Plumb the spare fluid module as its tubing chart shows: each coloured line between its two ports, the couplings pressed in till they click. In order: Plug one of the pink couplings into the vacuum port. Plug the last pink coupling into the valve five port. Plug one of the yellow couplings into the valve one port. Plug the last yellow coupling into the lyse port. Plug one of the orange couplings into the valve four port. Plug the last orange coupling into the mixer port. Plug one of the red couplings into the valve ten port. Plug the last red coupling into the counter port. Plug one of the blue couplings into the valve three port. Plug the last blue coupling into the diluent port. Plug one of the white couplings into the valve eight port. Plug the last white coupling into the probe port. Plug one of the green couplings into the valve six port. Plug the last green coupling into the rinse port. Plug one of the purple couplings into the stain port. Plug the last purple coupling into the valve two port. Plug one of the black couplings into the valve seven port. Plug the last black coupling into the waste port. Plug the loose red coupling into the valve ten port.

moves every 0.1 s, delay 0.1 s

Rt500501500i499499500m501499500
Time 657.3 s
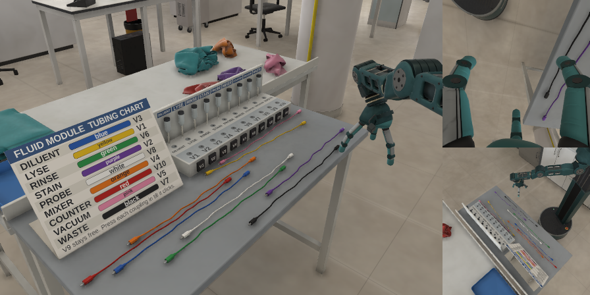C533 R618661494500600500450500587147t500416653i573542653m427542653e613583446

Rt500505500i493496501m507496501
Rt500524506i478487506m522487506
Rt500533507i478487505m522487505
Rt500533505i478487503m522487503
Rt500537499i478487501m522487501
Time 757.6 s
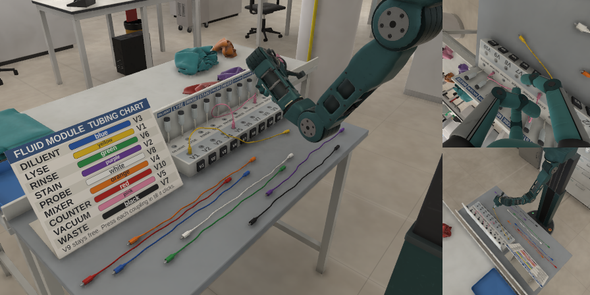C533 R548638550512587547433542439026t500529607i516509653m485509652e566621464

R519508513503494482500
R517513511503495484500
R514519509502496487500
R509533506502497491500
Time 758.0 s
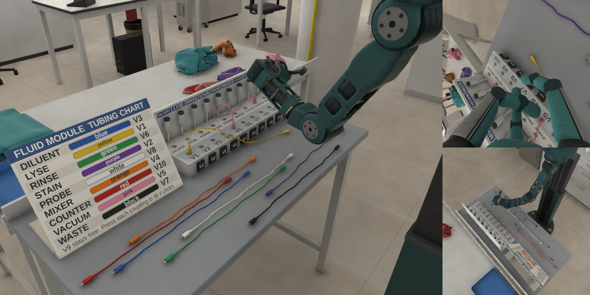C533 R556642556530580552451559436026t500529606i516509653m485509652e568622462

R505546503
R502554501501499498500
R502553501
R503546501
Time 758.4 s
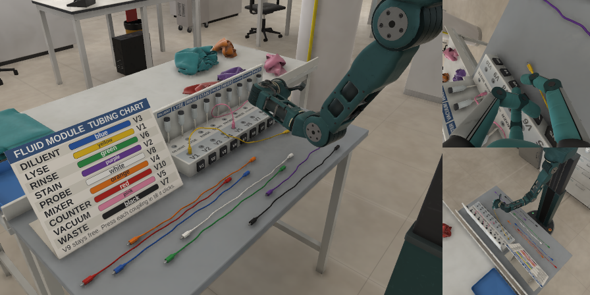C533 R559659557535576554458565436026t500529607i516509653m485509652e569623461

R504537502500500501500
R504526503
R503518502
R502508501
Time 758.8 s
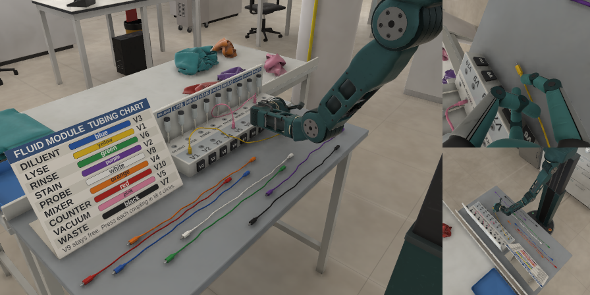C533 R560676558535576554458565436026t500529607i516509653m485509652e568621464

hold
R500500500
hold
hold
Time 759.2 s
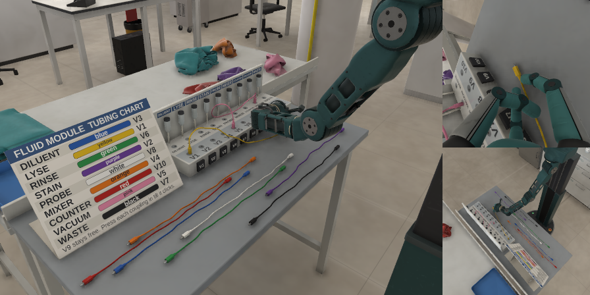C533 R561678558535576554458564436026t500529606i516509653m485509652e567621465

R504506508
R507512514499499500500
R507513512
R504511505
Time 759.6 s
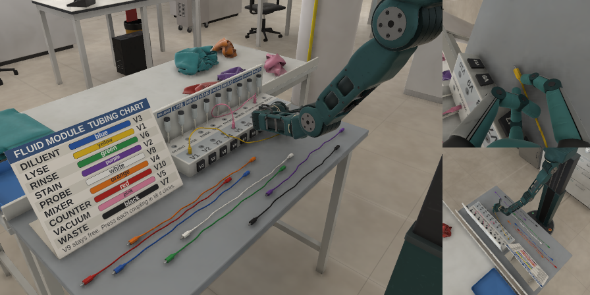C533 R563680561535577554458564436026t500529607i516509653m485509652e567618469

R502510501
R501508500
R500507499m498501501
Ri504502503m497502503
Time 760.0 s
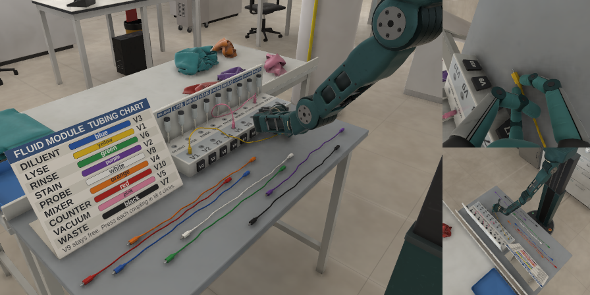C533 R563683563535576554459565436024t500529606i514508651m486508651e565616473

Ri506504504m494503504
R501506499i508505505m492504505
Ri511506505m490506505
Ri513507505m487507505
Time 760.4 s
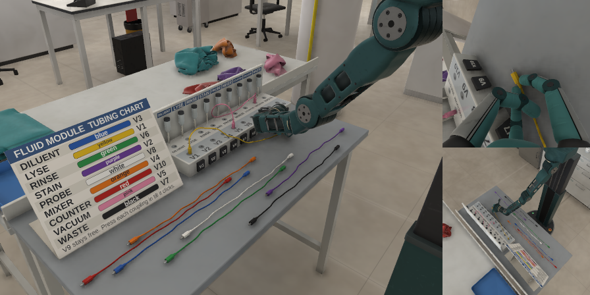C533 R563683563535576555459565436022t500529607i513508652m487507652e565615473

Ri491495498m509495498
Ri481489488m519489488
hold
Ri489494492m511494492
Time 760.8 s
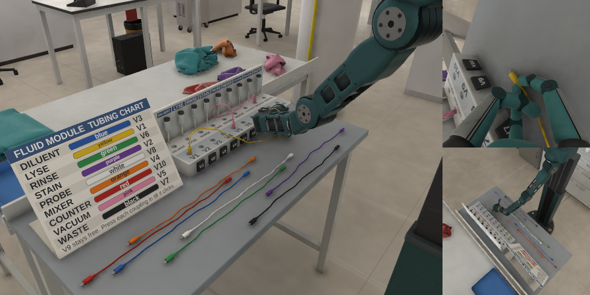C533 R563684563535577554459564436016t500529606i509505651m492505651e565616473

Ri491495494m509496494
Rm508496495
Rm508496495
hold
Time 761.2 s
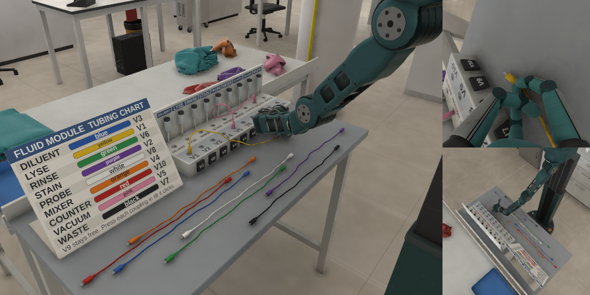C533 R563684563534577554459564435013t500529606i507504649m493504649e565615473

hold
hold
R500492499
R500481499
R499473499
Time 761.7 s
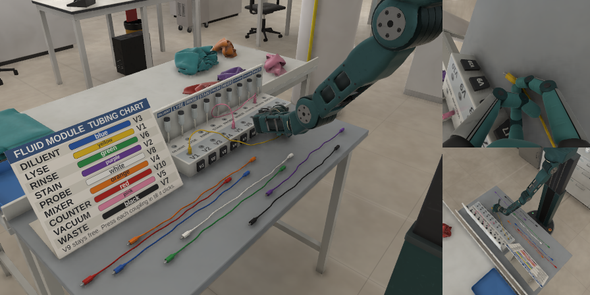C533 R563683563535577554459564435013t500529607i507504649m493504649e566616472

R498473498
R498482498
hold
R500500500
